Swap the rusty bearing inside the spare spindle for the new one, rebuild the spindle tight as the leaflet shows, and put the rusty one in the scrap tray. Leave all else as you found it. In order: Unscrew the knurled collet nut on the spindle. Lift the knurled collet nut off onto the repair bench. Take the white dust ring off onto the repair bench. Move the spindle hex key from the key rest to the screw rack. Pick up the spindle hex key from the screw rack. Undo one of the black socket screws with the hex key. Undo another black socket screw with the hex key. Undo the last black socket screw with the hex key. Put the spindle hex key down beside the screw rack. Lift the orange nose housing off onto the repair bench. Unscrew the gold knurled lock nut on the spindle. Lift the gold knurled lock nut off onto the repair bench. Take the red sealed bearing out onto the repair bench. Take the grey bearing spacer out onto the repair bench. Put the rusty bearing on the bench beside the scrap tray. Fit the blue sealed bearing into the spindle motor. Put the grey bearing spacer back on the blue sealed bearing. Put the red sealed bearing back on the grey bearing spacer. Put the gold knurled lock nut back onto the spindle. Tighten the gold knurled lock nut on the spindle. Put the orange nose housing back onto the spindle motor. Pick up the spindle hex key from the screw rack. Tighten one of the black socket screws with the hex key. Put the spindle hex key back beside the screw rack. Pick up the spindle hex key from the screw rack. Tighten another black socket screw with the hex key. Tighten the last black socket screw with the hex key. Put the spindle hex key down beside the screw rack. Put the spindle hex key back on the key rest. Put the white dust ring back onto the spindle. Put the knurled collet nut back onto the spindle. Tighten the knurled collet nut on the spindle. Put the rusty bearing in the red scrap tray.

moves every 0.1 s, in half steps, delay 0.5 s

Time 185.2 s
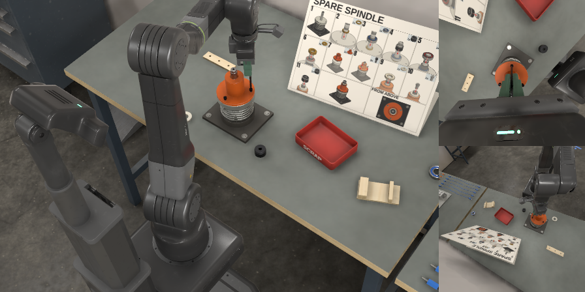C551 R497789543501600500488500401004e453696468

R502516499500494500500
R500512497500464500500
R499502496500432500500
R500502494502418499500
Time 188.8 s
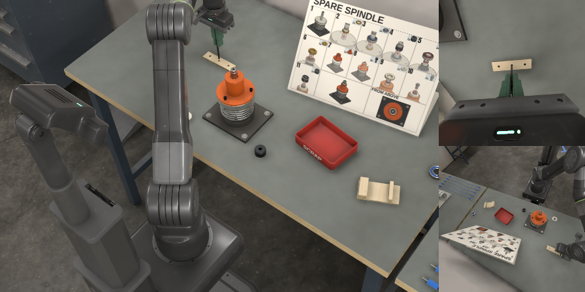C551 R474818607500600499423500564004e451726523

R500494494
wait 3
R500506500
R500510500501502502500
R499508498
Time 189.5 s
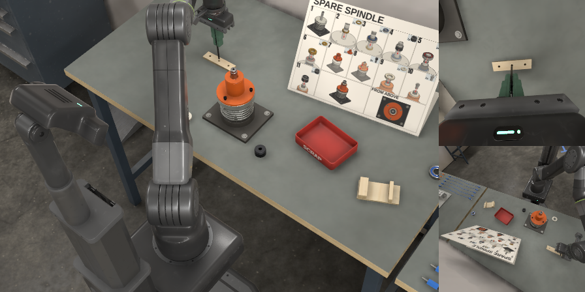C551 R473817606500600499423500564004e451725523

R500500497
hold
hold
hold
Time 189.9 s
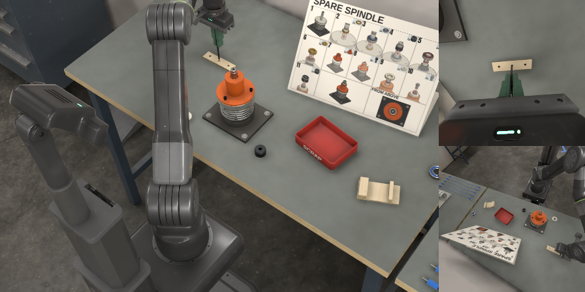C551 R473818607499600499423500564004e451726523

R500500497502498499500
R502502496
R500506497
R500508497
R500510497
R500510497
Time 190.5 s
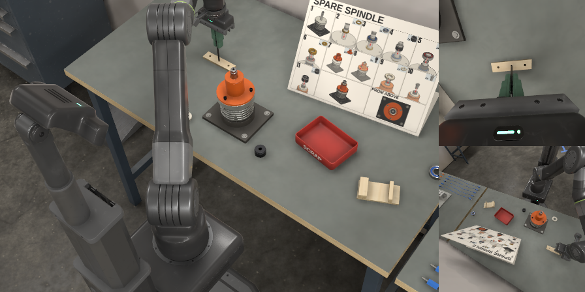C551 R473819607499600499424500565004e452726524

hold
R500500497
hold
hold
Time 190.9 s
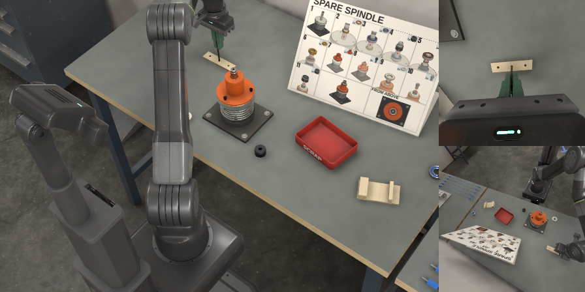C551 R474820607499600500423500564004e452726524

R500498497500500500540
R500498497500500500540
R500498497500500500540
R500498497500500500540
R500498497500500500540
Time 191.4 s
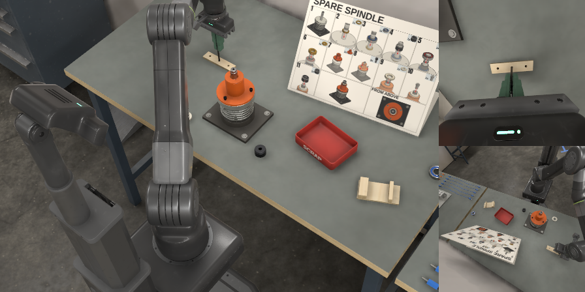C551 R474822607499600500423500564004e452726524

R500498497500500500525
hold
hold
hold
hold
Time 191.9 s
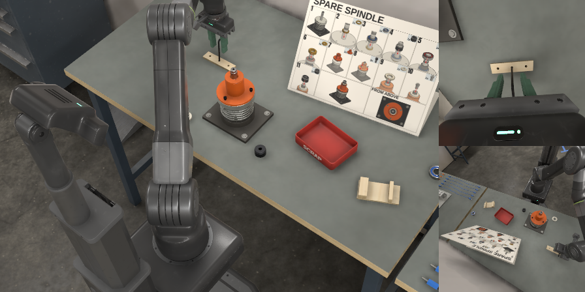C551 R474822607499600500423500564045e452727524

R500484497
R500458497
R500434497
R501424492
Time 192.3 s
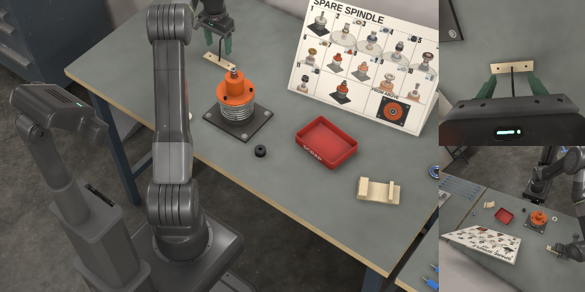C551 R474822606499600499423500564070e452727524

R505422475
R510418447
R517420421
R521426401502500499500
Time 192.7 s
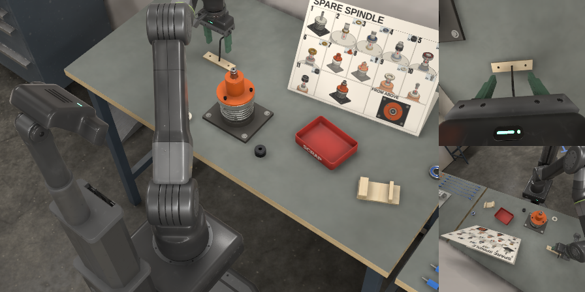C551 R474818607499600499423500564070e451725523

R524434388
R524440383
R524448380
R525456377
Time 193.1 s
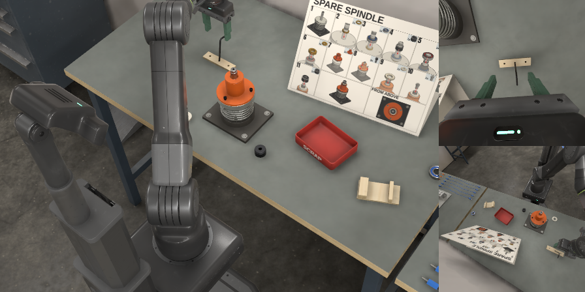C551 R475802601500600500423500564070e452718515

R524468380
R524482386
R519502405
R513526434
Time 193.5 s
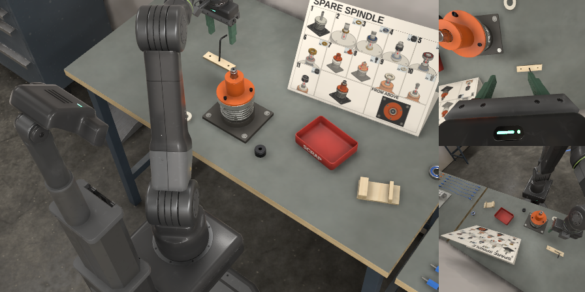C551 R479789582500600501423500564070e452704493

R507550465
R504570486
R502570496
R499554498
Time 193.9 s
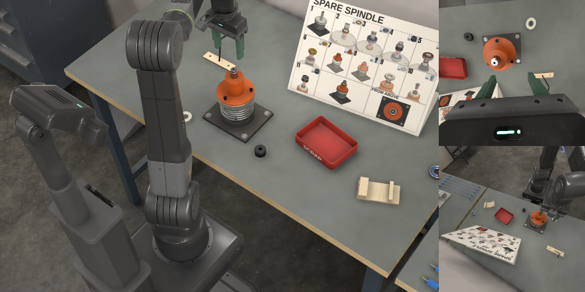C551 R485781554500600501423499564070e451696471

R499534498
hold
hold
hold
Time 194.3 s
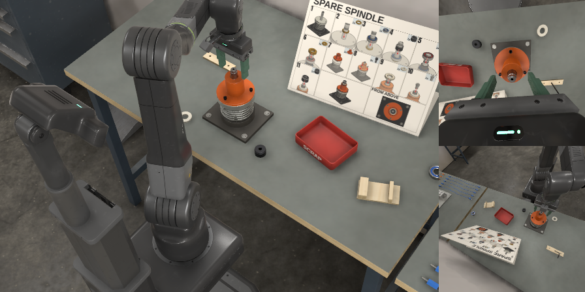C551 R487790544500600500423500564070e451695467

R500498497502500499460
R502500499500500500460
R500500500500500500460
hold
